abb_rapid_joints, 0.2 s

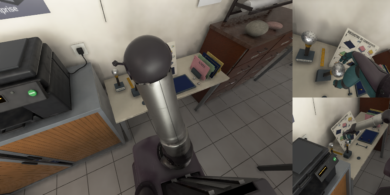R joints -32 28 -24 101 -18 22 45, 592 74 212, -1 -1 -100, 95 -30 -1, 66, tips 15 7 124, 24 87 126, 7 87 125, -10 40 66, -21 39 60. Torso joints 622. Camera 11 137 776, 55 -14 -82, -24 -97 0
MoveAbsJ [-31.7,27.7,-24.4,101.4,-18.1,22.2,45.3], vmax, fine, tool0;
g_MoveTo 65.5;
Set_thumb [14.8,6.7,124.4];
Set_index [24.2,87.1,125.5];
Set_middle [6.7,87.3,125.3];
Set_ring [-9.7,39.9,65.8];
Set_little [-21.4,38.7,59.8];
Set_torso [622.3];

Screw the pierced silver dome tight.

MoveAbsJ [-9.9,24.6,-3.2,103.3,-8.2,15.6,12.8], vmax, fine, tool0;
g_MoveTo 65.7;
Set_thumb [15.2,6.0,124.5];
Set_index [24.3,87.9,125.5];
Set_middle [6.7,87.3,125.4];
Set_ring [-9.7,39.8,65.7];
Set_little [-21.2,38.7,59.9];
